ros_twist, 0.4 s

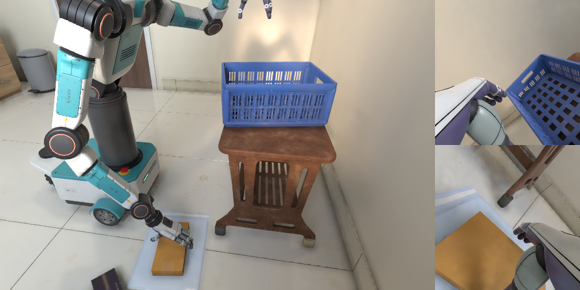R 314 -268 44, -6 -8 -99, 99 14 -7, 93, tips 15 -28 111, 21 122 107, 4 123 111, -13 123 108, -30 117 85. L 558 275 790, 0 0 -100, -100 0 0, 93, tips 15 10 122, 21 -103 119, 4 -105 123, -13 -106 119, -28 -102 98. Camera 589 -848 897, -14 83 -54, 99 16 0

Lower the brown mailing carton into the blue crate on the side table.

right_twist: {linear: {x: -0.004, y: -0.004, z: -0.036}, angular: {x: 0.00, y: 0.00, z: -0.02}}
right_gripper: {position: 0.093}
right_thumb: {thumb_x: 0.000, thumb_y: 0.000, thumb_z: 0.000}
right_index: {index_x: 0.000, index_y: 0.000, index_z: 0.000}
right_middle: {middle_x: 0.000, middle_y: 0.000, middle_z: 0.000}
right_ring: {ring_x: 0.000, ring_y: 0.000, ring_z: 0.000}
right_little: {little_x: 0.000, little_y: 0.000, little_z: 0.000}
left_twist: {linear: {x: 0.012, y: -0.012, z: 0.000}, angular: {x: 0.00, y: 0.00, z: -0.02}}
left_gripper: {position: 0.093}
left_thumb: {thumb_x: 0.000, thumb_y: 0.000, thumb_z: 0.000}
left_index: {index_x: 0.000, index_y: 0.000, index_z: 0.000}
left_middle: {middle_x: 0.000, middle_y: 0.000, middle_z: 0.000}
left_ring: {ring_x: 0.000, ring_y: 0.000, ring_z: 0.000}
left_little: {little_x: 0.000, little_y: 0.000, little_z: 0.000}
